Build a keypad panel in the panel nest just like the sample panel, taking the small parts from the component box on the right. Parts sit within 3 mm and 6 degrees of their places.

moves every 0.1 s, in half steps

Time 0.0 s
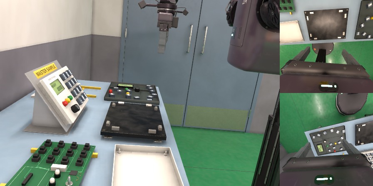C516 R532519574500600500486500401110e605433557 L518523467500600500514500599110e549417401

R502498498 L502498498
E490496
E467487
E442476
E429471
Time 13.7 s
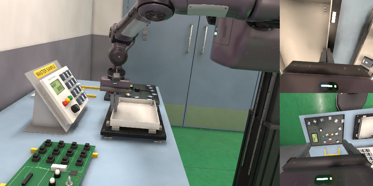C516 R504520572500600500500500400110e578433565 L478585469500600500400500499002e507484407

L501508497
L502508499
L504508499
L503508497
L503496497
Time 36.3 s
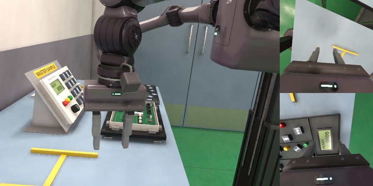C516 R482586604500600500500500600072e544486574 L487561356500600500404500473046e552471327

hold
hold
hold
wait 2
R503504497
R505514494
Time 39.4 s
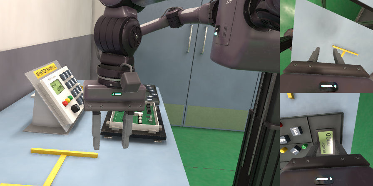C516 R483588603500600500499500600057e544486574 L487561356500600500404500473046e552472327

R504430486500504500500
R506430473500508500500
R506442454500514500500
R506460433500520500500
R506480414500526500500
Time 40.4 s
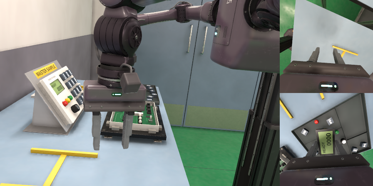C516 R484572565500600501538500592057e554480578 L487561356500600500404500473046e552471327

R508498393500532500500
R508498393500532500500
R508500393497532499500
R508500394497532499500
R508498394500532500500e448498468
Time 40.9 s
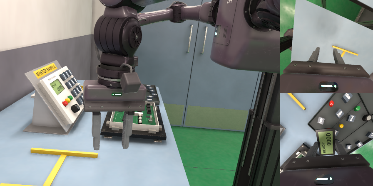C516 R486572535500600500564500577057e544481574 L487561356500600500404500473046e552471327

R508498394500534500500e442488464
R508498394500534500500e438486457
R508498393500532500500e436486449
R508500393498532501500e434486437
R507500397500532500500e438492436
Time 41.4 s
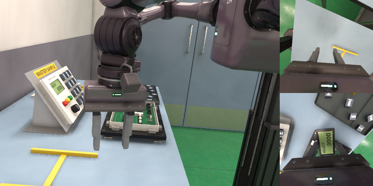C516 R487572506500600501585500553057e528478561 L487562356500600500404500473046e552472327

R507498397500532500500e440492429
R508498394498532501500e443486421
R508498394498534501500e448480416
R507498397500534500500e453492412
R508500399500532500500e460504408
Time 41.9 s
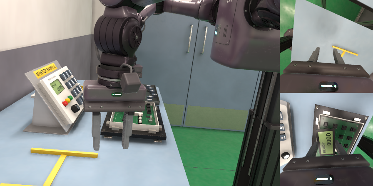C516 R488572477500600501597500525057e513475540 L487562356500600500404500473046e552471327

R510502400498530501500e468504412
R508506413498526501500e476500417
R505514431498522501500e483506428
R504522453500516500500
R504520472500510500500
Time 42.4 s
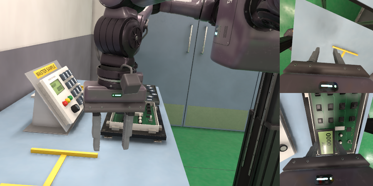C516 R489576455501600501600499502057e506476520 L488562355500600500404500473046e552471327

R503518489
R502512499
R503506503
hold
hold
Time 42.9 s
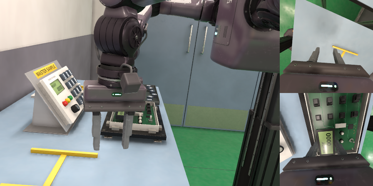C516 R489579453501600500600499500057e506479518 L487562356500600500404500473046e552471327

hold
hold
R501498504
R502498506
R502498506
hold
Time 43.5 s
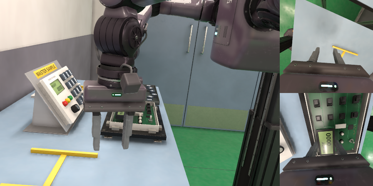C516 R489579453501600500600499501057e506479518 L487562356500600500404500473046e552471327

hold
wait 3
R501500502
R500502500499500503500
R501506497
R502508499
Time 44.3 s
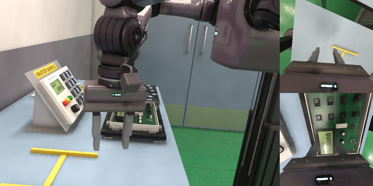C516 R489580453500600500600500501057e506479518 L487562356500600500404500473046e552471327

R503508501
R503508503
R501510504
R501510502
R502510499
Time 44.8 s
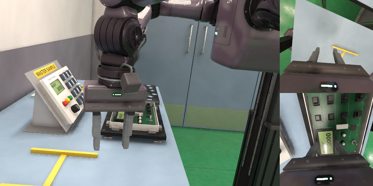C516 R489583453500600500600500500057e506481518 L488561356500600500404500473046e552471327

R503512501
R503514501
R503518501
R503520501
R503522501
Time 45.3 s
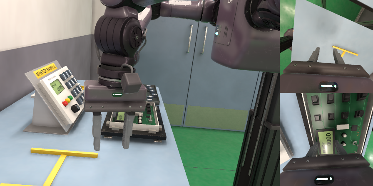C516 R489584453499600500600501500057e506482517 L488561356500600500404500473046e552471327

R503522501
R501500502
hold
hold
hold
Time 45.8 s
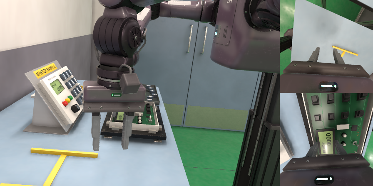C516 R489584453499600500600501501057e506482518 L487562356500600500404500473046e552471327

hold
hold
R503500501500500500510
R504500501500500500506
hold
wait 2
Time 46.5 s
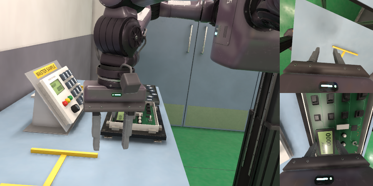C516 R489584453499600500600501501063e506482517 L487562356500600500404500473046e552471327

hold
R501498502
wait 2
R503498501
hold
R503494501
R503488501
R503476503
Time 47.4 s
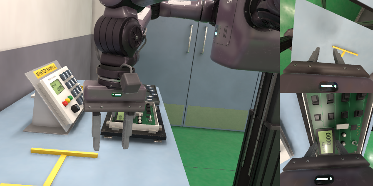C516 R489583453499600500600501501063e506481518 L487562356500600500404500473046e552471327

R503458503
R501442502
R501428502499500498500e504446501
R503424501e507434496
R503432501e508446499
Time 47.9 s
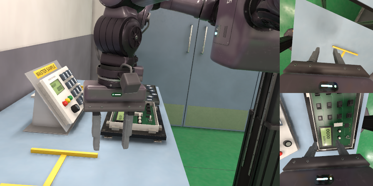C516 R489567453500600500600500501063e507470519 L487562356500600500404500473046e552471327

R503448503e508458499
R501466504e507466496
R503482501e504478492
hold
hold
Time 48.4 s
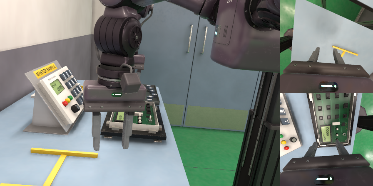C516 R489559453500600500600500501063e509462519 L487562356500600500404500473046e552471327

R501500504
hold
hold
hold
B505494503
B514483508
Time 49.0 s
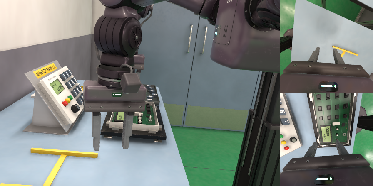C516 R489559453500600500600500501063e508462520 L487562356500600500404500473046e552471328

B525472513
B532464516
B535460518
B535461518
B530466516
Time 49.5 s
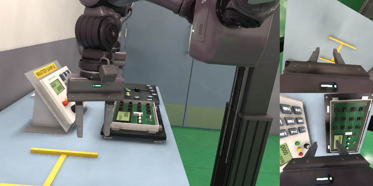C516 R470559467501600499600499507063e487462533 L475561369501600500405500468046e542471344

B522476512
B511488506
hold
hold
hold
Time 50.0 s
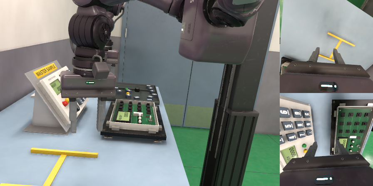C516 R466559469500600500600500509063e479462537 L472561372500600500406500465046e539471349

hold
hold
hold
hold
hold
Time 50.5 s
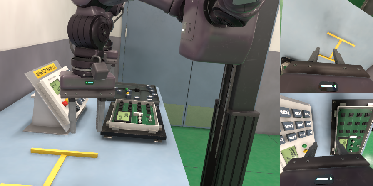C516 R465559469500600500600500509063e479462537 L472562372500600500406500465046e538471349

hold
R503498503
R499502513
R498504525
R496506544
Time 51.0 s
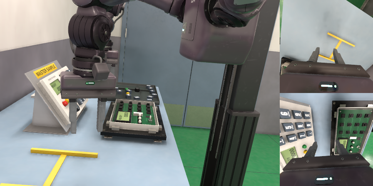C516 R465559471500600500600500509063e479462539 L472562372500600500406500465046e539471349

R494508565500502498500
R490512584
R490516599502502498500e516502572
R487518605e523500573
R485516606500502500500e527506574
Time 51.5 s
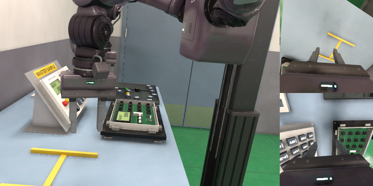C516 R462563494502600500600498508063e484463558 L472562372500600500406500465046e539471349

R485516606500502500500e530508571
R481518605502502498500e531506563
R471518597502502498500
R457516592502502500479
R443514585
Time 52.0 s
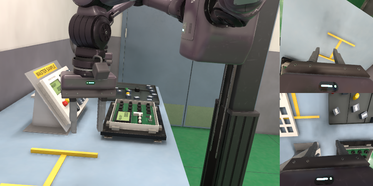C516 R454568522503600501600497506063e492465575 L472561372500600500406500465046e539471349

R434514579500502500500
R429514576e497524503
R427514576500504502500
R425514575
R425512575e478530476
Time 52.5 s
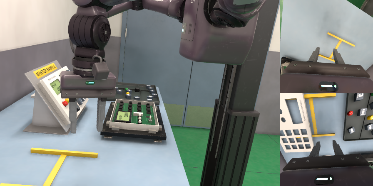C516 R434572543503600500600497504042e491470575 L472561372500600500406500465046e539471349

R428514572500502500500
R432518569
R441522556
R455528545502502502500e470546447
R472530529e477548454
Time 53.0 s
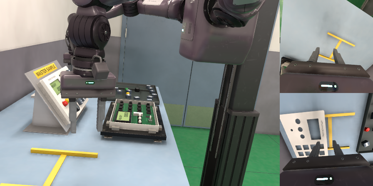C516 R417579560504600500600496502042e484480565 L472562372500600500406500465046e539471349

R487530515e488536464
R495522507e492524475
R503514503e494516483
hold
hold
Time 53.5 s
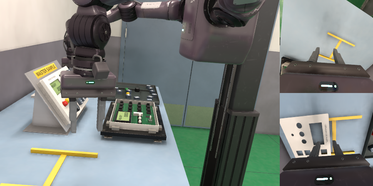C516 R414584562504600501600496502042e482485561 L472561372500600500406500465046e539471349

R504500499
hold
hold
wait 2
R506498501
hold
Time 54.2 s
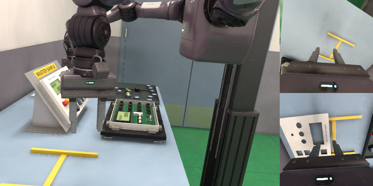C516 R415584562503600501600497502042e482485561 L472562372500600500406500465046e539471349

hold
hold
R508506498498500498500
R509516496497500497500
R509524496497500497500
R508526498
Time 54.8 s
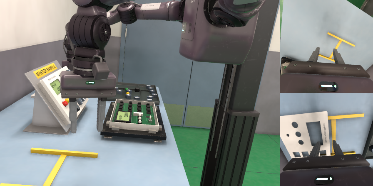C516 R416588561506600499600494502042e482487559 L472562372500600500406500465046e539471349

R506524501
R504516501
R504508501
hold
hold
R506498501500500500460
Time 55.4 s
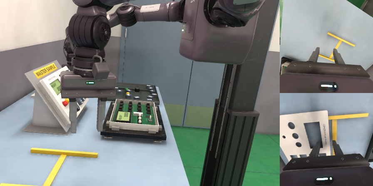C516 R416592561505600499600495502042e481490557 L472562372500600500406500465046e539471349

R506498501500500500460
R504498501500500500460
hold
R506498501500500500474
hold
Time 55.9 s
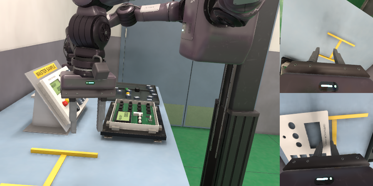C516 R416592561506600499600494502025e481490557 L472562372500600500406500465046e539471349

hold
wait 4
R504490499
R504478499
R504456499
R507440503500498500500
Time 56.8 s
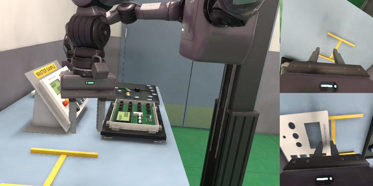C516 R416585561506600499600494502025e482487559 L472562372500600500406500465046e539471349

R518432506498492500500
R531432511498486500500
R550446523498476502500
R568464530498466502500
R586480534498458502500
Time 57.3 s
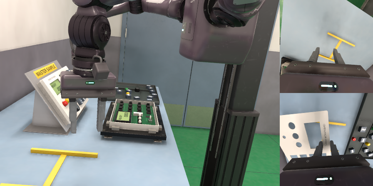C516 R428572567505600500597496525025e492474577 L472561372500600500406500465046e539471349

R597490537498454502500
R602496541497450503500
R600496541497450503500
R600496541498450502500
R597496537498450502500
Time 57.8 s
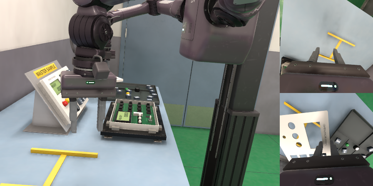C516 R455571578502600500574499567025e517473598 L472561372500600500406500465046e539471349

R592496526498450502500
R582498510500450502500
R566496485500448502500
R548496458500448500500
R531496427500450500500
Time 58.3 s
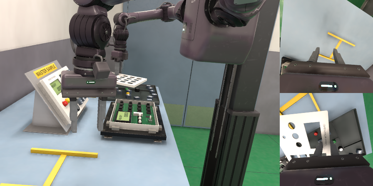C516 R473570574500600501533499594025e536481605 L472561372500600500406500465046e538471349

R516498406500450500500
R509496395498450498500
R511496393498450498500
R511496393498450500500
R511496395498448500500
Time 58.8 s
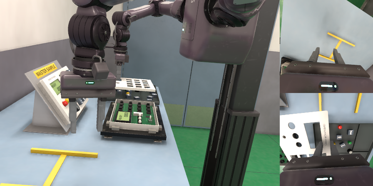C516 R475570545500600501485499599025e520475600 L472562372500600500406500465046e538471349

R511498393498448498500
R509498393498450498500
R509496393498450500500
R509496395498450500500e423482421
R509498395498450500500e427482412
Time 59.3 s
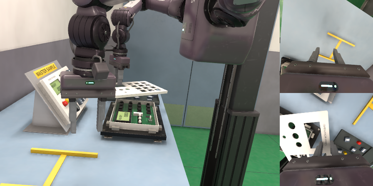C516 R477570516500600501440499580025e497470582 L472562372500600500406500465046e539471349

R509496395500450500500
R511496395500448500500
R509496395498448500500
R509498395498450498500
R509498397498450498500e470494394
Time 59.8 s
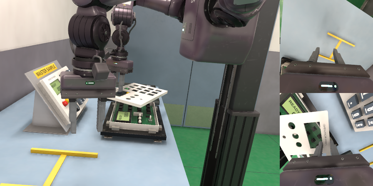C516 R479569486500600501409500542025e481468555 L472562372500600500406500465046e539471349

R509498397498450500500
R508498402498452500500
R507504414500458498500
R507512431500466500500
R506520454498476500500
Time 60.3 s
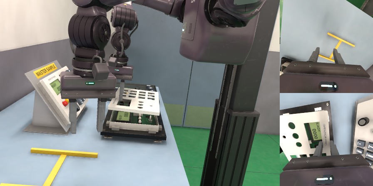C516 R480572462500600500400500503025e478468529 L472562372500600500406500465046e539471349

R502522473498486500500
R502518489
R502512500500498500500
hold
hold
R502498502
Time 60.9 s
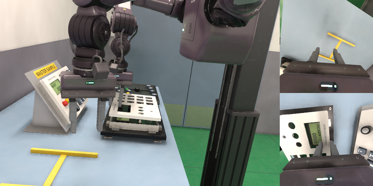C516 R480576460499600500400499499025e478471525 L472562372500600500406500465046e539471349

hold
hold
R503498503
R501498506500500498500
hold
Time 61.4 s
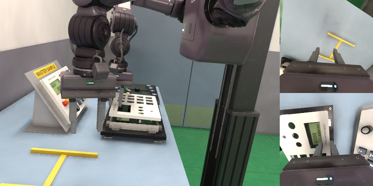C516 R480576460500600500400500499025e478471525 L472562372500600500406500465046e539471349

R501498504
hold
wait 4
R503500503
R503502505502502500500
R504504507
